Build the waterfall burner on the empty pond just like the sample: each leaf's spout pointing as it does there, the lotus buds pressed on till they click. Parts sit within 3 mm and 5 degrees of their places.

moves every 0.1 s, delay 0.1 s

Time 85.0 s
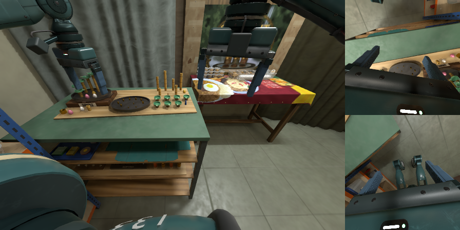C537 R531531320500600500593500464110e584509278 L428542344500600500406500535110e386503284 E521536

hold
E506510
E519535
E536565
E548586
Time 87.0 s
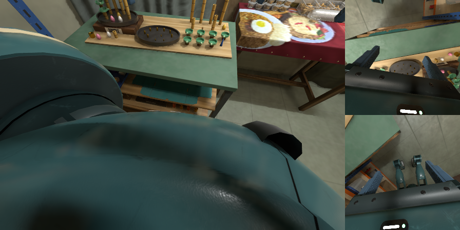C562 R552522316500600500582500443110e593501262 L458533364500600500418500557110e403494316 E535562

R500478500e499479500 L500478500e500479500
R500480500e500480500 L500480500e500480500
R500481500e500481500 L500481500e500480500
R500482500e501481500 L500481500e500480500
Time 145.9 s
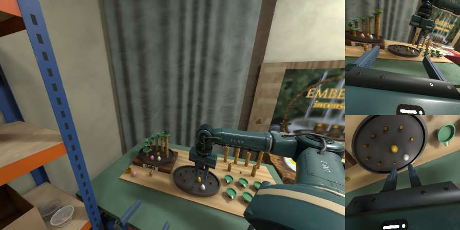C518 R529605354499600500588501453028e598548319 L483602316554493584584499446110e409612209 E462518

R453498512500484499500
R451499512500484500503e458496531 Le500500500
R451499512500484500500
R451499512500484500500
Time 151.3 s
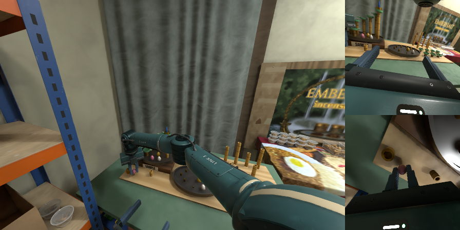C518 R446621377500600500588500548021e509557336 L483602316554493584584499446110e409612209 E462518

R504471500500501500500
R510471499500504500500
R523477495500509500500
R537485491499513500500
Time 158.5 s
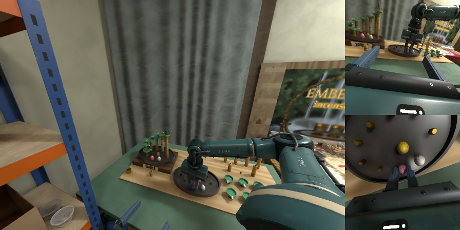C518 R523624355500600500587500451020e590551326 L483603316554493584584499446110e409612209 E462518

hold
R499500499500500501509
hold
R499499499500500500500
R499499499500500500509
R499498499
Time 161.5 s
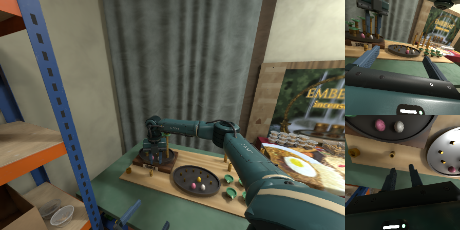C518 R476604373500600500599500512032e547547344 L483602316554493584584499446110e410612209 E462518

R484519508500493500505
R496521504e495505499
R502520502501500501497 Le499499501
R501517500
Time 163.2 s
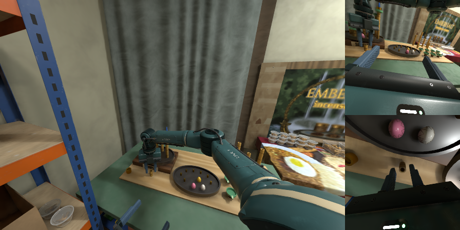C518 R469622377500600500598500520034e536555343 L483602316554493584584499446110e409612209 E462518

R500507500
R500507500
R500507501
hold
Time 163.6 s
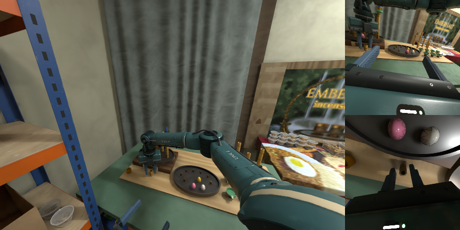C518 R469625377500600500598500520034e535556343 L483602316554493584584499446110e409612209 E462518

R500501501
R500500501500500500497
hold
R500500500500500500497
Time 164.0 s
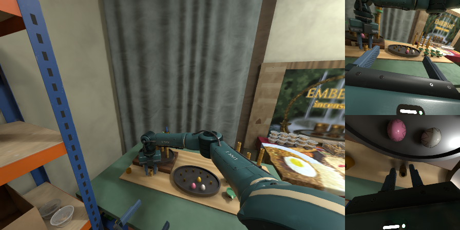C518 R469626378500600500598500520031e535557343 L483602316554493584584499446110e409612209 E462518

R500500500500500500497
hold
R500500500500500500497
hold
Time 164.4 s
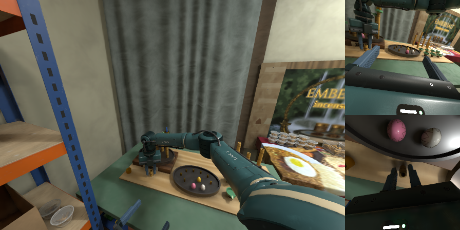C518 R469626378500600500598500520025e535557343 L483602316554493584584499446110e409612209 E462518

R500500500500500500497
hold
R500500500500500500497
hold
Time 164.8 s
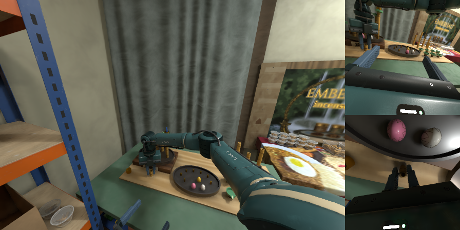C518 R469626378500600500598500520019e535557343 L483602316554493584584499446110e409612209 E462518

R500500500500500500497
hold
R500500500500500500497
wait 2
R500499500
R500496500
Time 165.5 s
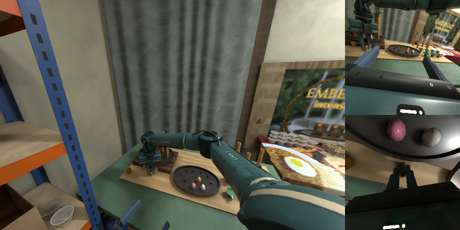C518 R469626377500600500598500520017e535557343 L483602316554493584584499446110e409612209 E462518

R500493500
R501492500
R501492500
R500487499
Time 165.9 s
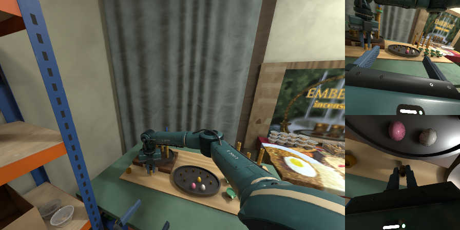C518 R469623378500600500598500520017e535556343 L483602316554493584584499446110e409612209 E462518

R500482498
R500479499
R502478499
R506477497500502500500
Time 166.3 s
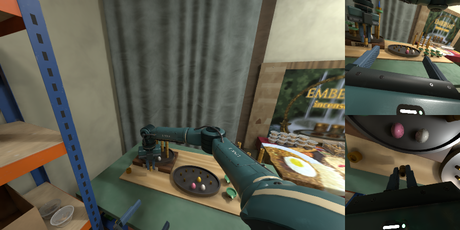C518 R470615377500600500598500520017e536553344 L483602316554493584584499446110e409612209 E462518

R513477496500505500500
R525483493500510500500
R536492490500515500500e539492499
R541498489499517500500
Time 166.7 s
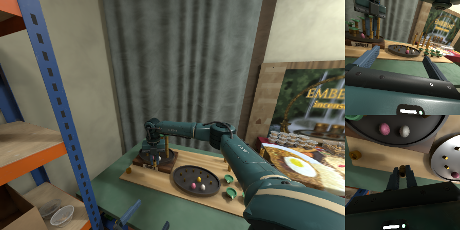C518 R478607374500600501600500509017e544549344 L483602316554493584584499446110e409612209 E462518

R542500488499518500500
R543499488500518500500
R545497490500518500500
R545497489499517500500
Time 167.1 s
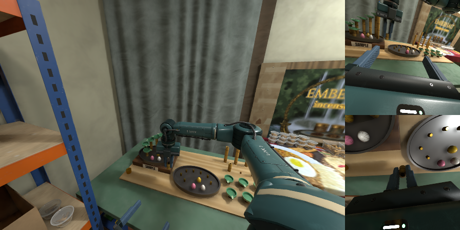C518 R496606369499600501598501482017e563548341 L483603316554493584584499446110e409612209 E462518

R542500488499517499500
R533506490499514499500
R523511494500510500500
R512514497500505500500
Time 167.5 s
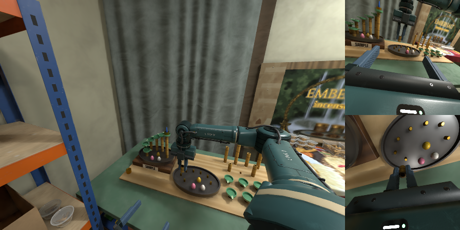C518 R512607365500600500592501460017e580548334 L483603316554493584584499446110e409612209 E462518

R504513499
R499511500
R498509500
R499508499
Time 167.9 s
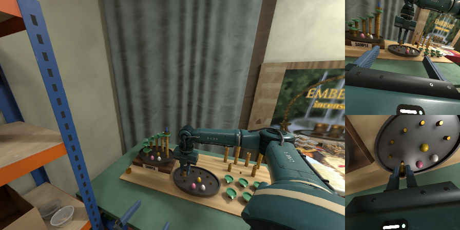C518 R514613365500600500590501457017e582549332 L483603316554493584584499446110e409612209 E462518

R500508499
R500508500
R500507500
hold
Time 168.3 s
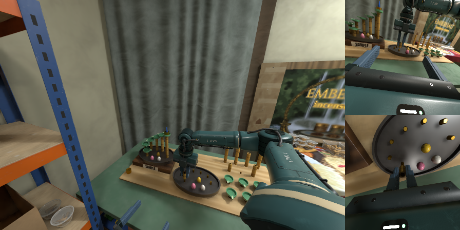C518 R514616365500600500590500457017e582550332 L483603316554493584584499446110e409612209 E462518

hold
hold
R500502502
R500504503
R500504502
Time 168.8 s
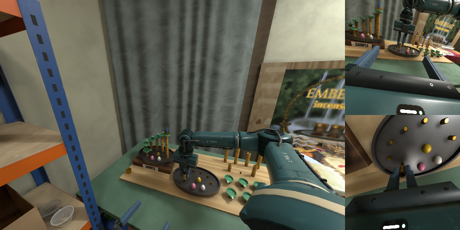C518 R514617365500600500590501457017e581551333 L483603316554493584584499446110e409612209 E462518

R500503501
R501503500
R501503500
R500503500
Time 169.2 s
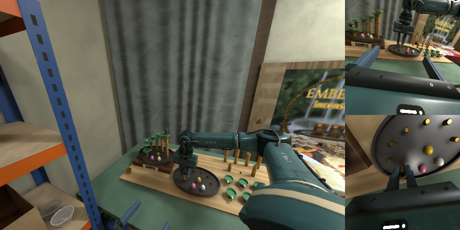C518 R514619365500600500590500457017e581551333 L483603316554493584584499446110e409612209 E462518

R500503500
hold
hold
hold
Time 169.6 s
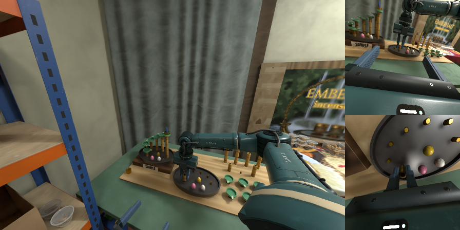C518 R514620365500600500590500457017e581551333 L483603316554493584584499446110e409612209 E462518

R499502500
R499504500
R500505500
R500505500
R500504501
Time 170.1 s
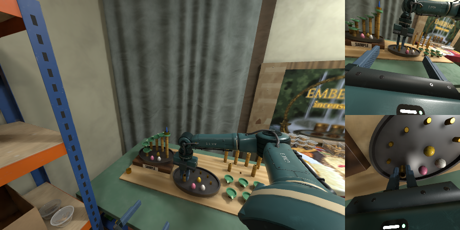C518 R514621365499600500590501457017e581552333 L483603316554493584584499446110e409612209 E462518

R501503501
R501503500
hold
R500502500
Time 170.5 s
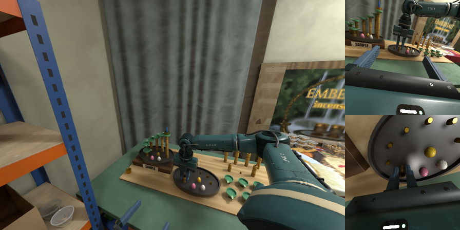C518 R515623365500600500590500457017e581552333 L483603316554493584584499446110e409612209 E462518

hold
hold
R500501500500500500511
hold
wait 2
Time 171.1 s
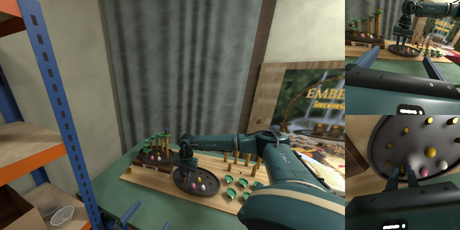C518 R515623365500600500590500457026e581552333 L483603316554493584584499446110e409612209 E462518

R500495500
R499486500
R501478498
R504475496500501500500
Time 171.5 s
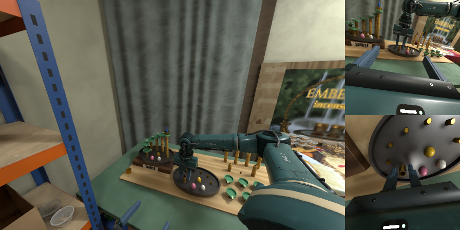C518 R514620365499600500591501457028e581551333 L483603316554493584584499446110e409612209 E462518

R514477493500501500504
R528483490500502500500
R539490487500503500504
R544496486499503500500
